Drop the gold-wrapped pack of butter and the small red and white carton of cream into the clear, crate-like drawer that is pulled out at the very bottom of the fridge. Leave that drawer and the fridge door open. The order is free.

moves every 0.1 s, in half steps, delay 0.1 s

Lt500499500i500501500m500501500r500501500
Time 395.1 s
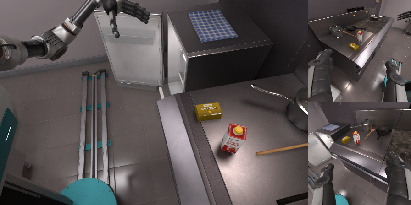C554 R489614243563547562568504427126t500425645i523574647m500574647r477574647e413643160 L475606426562542433425504434126t500576645i523426647m500426647r477426647e380630433

R514502514500498500500t500506500i500494500m500494500r500494500 L511504487499494502500t500494500i500506500m500506500r500506500
R536506533497492501500t500511500i500489500m500489500r500489500 L530512467500486504500t500488500i500512500m500512500r500512500
R558508550496488500500t500511500i500489500m500489500r500489500 L545520449502480505500t500488500i500512500m500512500r500512500
R571512562496488500500t500510499i500490499m500490499r500490499e596498535 L555524440502476505500t500493500i500503500m500503500r500503500
R575512567496486500500t500507499i500496499m500496499r500496499e596506552 L558528432502472507500t500494502i500502501m500502501r500502501
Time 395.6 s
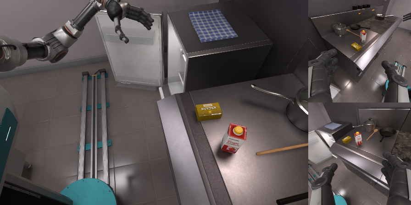C554 R498615252559548565573503431110t500435646i523563647m500563647r477563647e424641162 L483609418567545441433502426109t500564645i523438647m500438647r477438647e381633431

R574512569497486501500t500505500i500496500m500496500r500496500e589506558 L557530430502472507500t500503500i500502500m500502500r500502500
R575512567497486501500t500499501e581504561 L557530430500472506500t500500499
R577514568496486500500t500510502i500491501m500491501r500491501e575500566 L558532428500472504500t500499498e531518482
R577516568496486500500t500501500i500499500m500499500r500499500e570498568 L558536428502474505500t500495500i500501500m500501500r500501500e540518479
R577516568497488501500t500507500i500497500m500497500r500497500e563496569 L558538428502474507500t500482502i500508501m500508501r500508501e550518476
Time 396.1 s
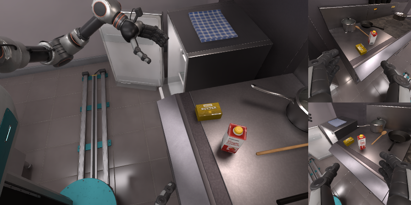C554 R519619271549552570581502442096t500442646i523555647m500555647r477555647e448642178 L499618399577551461455500411105t500563645i523440647m500440647r477440647e386637427

R577516568497488501500t500515499i500493500m500493500r500493500e561492571 L558540428502474507500t500498501i500501500m500501500r500501500e557522469
R575518567496486500500t500498499i500502500m500502500r500502500e556488571 L557542430502474507500t500489501i500506500m500506500r500506500e563526460
R574520569496486500500 L559544431502472507500t500507498i500496499m500496499r500496499e569528449
R574522569496488499500 L560544429502472507500e571530439
R573524567496488499500 L558546432502472507500e569530432
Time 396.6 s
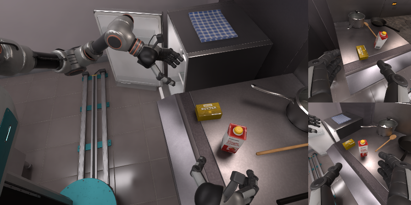C554 R540624290538555574588501453093t500444646i523555647m500555647r477555647e465638198 L516630380580557481478499402094t500556646i523444647m500444647r477444647e403643417

R567526565497488501500 L556548438502472507500e564528428
R558528561497488501500 L553548447502474507500e556524427
R550528554496488499500 L547546456502474507500
R538530545496490499500 L540544468502476505500
R527530536497492501500 L534538479502480505500e535482492
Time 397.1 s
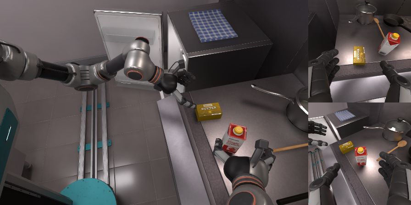C554 R556632306529558576594500465097t500441645i523556647m500556647r477556647e476631217 L530643365578562502503499400103t500561645i523441647m500441647r477441647e419650399

R515522523498494499500 L521526489502486505500e529466526
L506512500e514480520
Le502496507
L498500499
R500500500t500502500 Lt500498500i500501500m500501500r500501500
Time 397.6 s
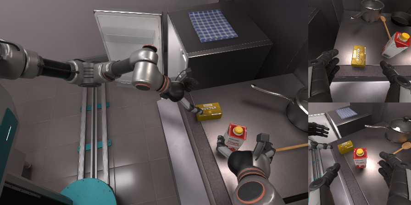C554 R559636310526559577595500468097t500441645i523556647m500556647r477556647e479629222 L534647364577564509511500401103t500561645i523441647m500441647r477441647e425646399

R506514511t500506500i500496500m500496500r500496500 L511516500t500492500i500505500m500505500r500505500
R511536526 L525538501e504498501
R516550536 L535552505t500496500i500505500m500505500r500505500e506492507
R517556539i500496500m500496500r500496500 L538558506i500505500m500505500r500505500e509490505
R515556538i500496500m500496500r500496500 L539558504498502499500i500505500m500505500r500505500e510490502
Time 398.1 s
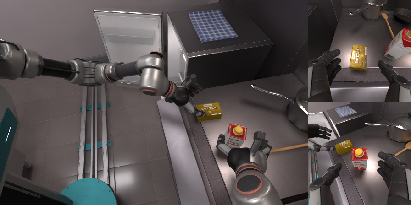C554 R562644316526559577595500469089t500447645i523553647m500553647r477553647e479629227 L540656364576564509511500401092t500555645i523445647m500445647r477445647e426645399

R512554535502502501500t500501500i500496500m500496500r500496500 L535556503t500499500i500505500m500505500r500505500e513490501
R511548532t500502500i500496500m500496500r500496500 L531550503t500497500i500505500m500505500r500505500e513490499
R511542528t500503500i500496500m500496500r500496500 L529542503t500496500i500505500m500505500r500505500e514492497
R508534524t500504500i500496500m500496500r500496500 L525536503t500496500i500505500m500505500r500505500e512494496
R505528519t500504500i500496500m500496500r500496500 L518528503t500496500i500505500m500505500r500505500e510496495
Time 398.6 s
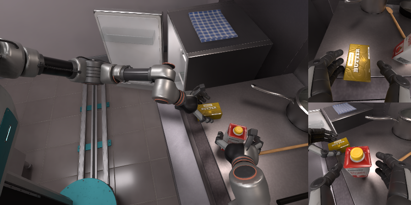C554 R565658325525558577595501468081t500448645i523547647m500547647r477547647e478628238 L549670365576564508510500401083t500553645i523453646m500453646r477453646e430643399

R505516510t500504500i500496500m500496500r500496500 L511516500t500496500i500505500m500505500r500505500e507496498
Rt500504500i500496500m500496500r500496500 L504506500t500496500i500505500m500505500r500505500
R500502500i500495500m500495500r500495500 L500506500500500500500t500495500i500505500m500505500r500505500
Rt500503500i500495500m500495500r500495500 Lt500495500i500505500m500505500r500505500
Rt500504500i500495500m500495500r500495500 Lt500495500i500505500m500505500r500505500
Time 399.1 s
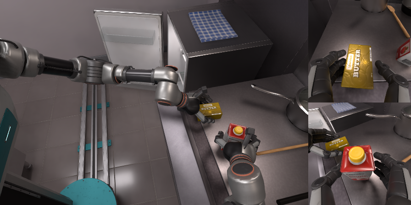C554 R565661327526558577595500468071t500453645i523542647m500542647r477542647e478628241 L551673365577564508510500401071t500548645i523459646m500459646r477456646e431642399

R502500501i500495500m500495500r500495500 Lt500496500i500505500m500505500
Rt500504500i500495500m500495500r500495500 Lt500495500i500505500m500499500r500505500
Rt500505500i500495500m500495500r500495500 Lt500495500i500505500m500499500
Ri500495500m500495500r500495500 Lt500495500i500505500
Rt500505500i500495500m500495500r500495500 Lt500495500i500499500r500501501
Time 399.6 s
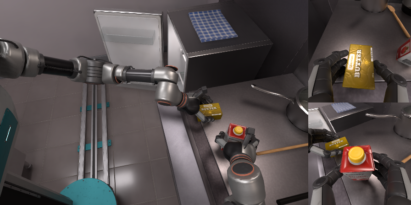C554 R565661327526559577595500468059t500458645i523535647m500535647r477535647e478628241 L551673366577564508510501401063t500542645i523465647m500461647r477457646e431642399

Rt500505500i500494500m500494500r500494500 Lt500499500i500501500
Rt500505500i500494500m500494500r500494500 Lt500492499i500505499m500505499r500505500
Rt500501500i500499500m500499500r500499500 Lt500484497i500511498m500509499r500511499
Rt500509499i500496499m500496499r500496499 Lt500478496i500514498m500512499r500514499
Rt500518496i500492498m500492498r500492498 Li500513498m500511499
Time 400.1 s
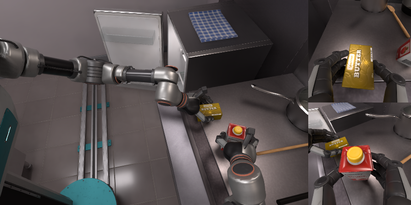C554 R565661327526558577595500468053t500461645i523531647m500531647r477531647e478628241 L551673365577564508510501401058t500538644i523466646m500463646r477460646e431642399

Rt500524494i500488497m500488497r500488497 Lt500478495i500516497m500515498r500509499
hold
Rt500523494i500487497m500487497r500487497
Lt500478495i500512499
R501488498 L501494498
R499468497 L499472497
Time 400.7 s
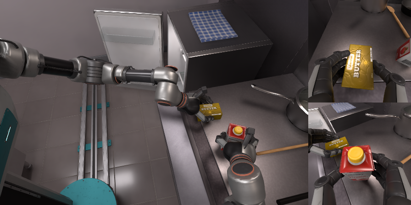C554 R565661327526559577595500468050t500463645i523530647m500531647r477531647e478628241 L551673365577563508510500401057t500537645i523469646m500463646r477462646e431642399

R491444490500504500500 L498446489497504501500
R478428479500508500500 L494426476500506500500
R464430460500514500500 L490422460500510500500
R450440446500520500500e477536427 L488428442500514500500
R441454436500522500500e468542423 L486442430500516500500
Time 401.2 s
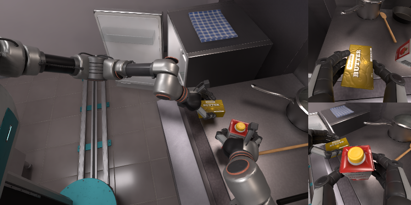C554 R561647322531559574592500461050t500463645i523530647m500530647r477531647e478630231 L550659360577564504506500400057t500537645i523469647m500463647r477462646e434638400

R436466432500524500500e465538420 L486456426500518500500
R433478429499524502500e461536423 L485468421500518500500
R431484428499524502500 L484474419500518500500
R433490429500522500500 L485482421499516502500e516504470
R436494432502520501500 L486488426499516502500
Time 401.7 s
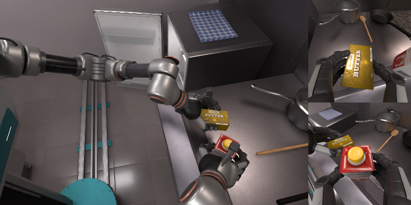C554 R544638303548559565581500441050t500463645i523530647m500530647r477531647e467641210 L546647339577564492489500401057t500537645i523469647m500463647r477462646e440636395

R443496437501518503500 L485492432500514500500
R449496444499516502500e461516457 L487494439498512499500
R454498452498514499500 L490496447498510499500
R460500459500512500500 L491498456500508500500
R475500471499508502500 L493498469500506500500
